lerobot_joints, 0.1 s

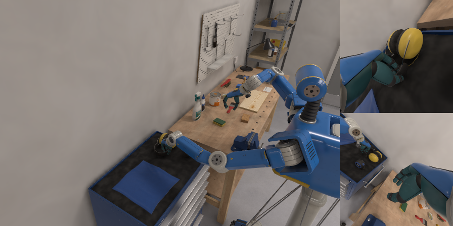R joints 88 71 -56 132 -103 91 -100, 473 -125 1296, 0 0 -100, 100 0 0, 37, tips 15 21 124, 21 72 126, 4 73 126. L joints 56 25 -35 46 50 -52 -3, 772 165 990, 0 1 -100, -93 36 0, 5, tips 16 -34 124, 23 -53 125, 4 -55 125. Torso joints 764. Base. Camera 140 1193 2059, 43 -73 -53, -85 -52 2
{"right_j1.pos": 87.7, "right_j2.pos": 71.2, "right_j3.pos": -56.4, "right_j4.pos": 132.3, "right_j5.pos": -103.0, "right_j6.pos": 91.4, "right_j7.pos": -99.7, "right_grip.pos": 38, "right_thumb_x.pos": 14.7, "right_thumb_y.pos": 21.0, "right_thumb_z.pos": 124.3, "right_index_x.pos": 21.1, "right_index_y.pos": 72.5, "right_index_z.pos": 125.5, "right_middle_x.pos": 4.2, "right_middle_y.pos": 72.7, "right_middle_z.pos": 125.6, "left_j1.pos": 56.3, "left_j2.pos": 25.3, "left_j3.pos": -34.7, "left_j4.pos": 46.3, "left_j5.pos": 50.2, "left_j6.pos": -52.3, "left_j7.pos": -2.7, "left_grip.pos": 5, "left_thumb_x.pos": 15.8, "left_thumb_y.pos": -34.3, "left_thumb_z.pos": 124.2, "left_index_x.pos": 23.3, "left_index_y.pos": -53.4, "left_index_z.pos": 124.8, "left_middle_x.pos": 4.1, "left_middle_y.pos": -55.3, "left_middle_z.pos": 125.4, "t1.pos": 764.2, "forward.pos": 0.0, "left.pos": 0.0, "turn_left.pos": 0.0}

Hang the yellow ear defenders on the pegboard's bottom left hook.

{"right_j1.pos": 87.6, "right_j2.pos": 71.3, "right_j3.pos": -56.3, "right_j4.pos": 132.4, "right_j5.pos": -102.9, "right_j6.pos": 91.3, "right_j7.pos": -99.7, "right_grip.pos": 38, "right_thumb_x.pos": 14.7, "right_thumb_y.pos": 20.6, "right_thumb_z.pos": 124.5, "right_index_x.pos": 21.0, "right_index_y.pos": 72.7, "right_index_z.pos": 125.6, "right_middle_x.pos": 4.2, "right_middle_y.pos": 72.9, "right_middle_z.pos": 125.7, "left_j1.pos": 58.8, "left_j2.pos": 25.6, "left_j3.pos": -38.1, "left_j4.pos": 48.3, "left_j5.pos": 45.1, "left_j6.pos": -56.2, "left_j7.pos": -0.1, "left_grip.pos": 0, "left_thumb_x.pos": 17.6, "left_thumb_y.pos": -57.5, "left_thumb_z.pos": 115.6, "left_index_x.pos": 20.3, "left_index_y.pos": -40.4, "left_index_z.pos": 119.3, "left_middle_x.pos": 4.5, "left_middle_y.pos": -46.9, "left_middle_z.pos": 121.4, "t1.pos": 764.2, "forward.pos": 0.0, "left.pos": 0.0, "turn_left.pos": 0.0}
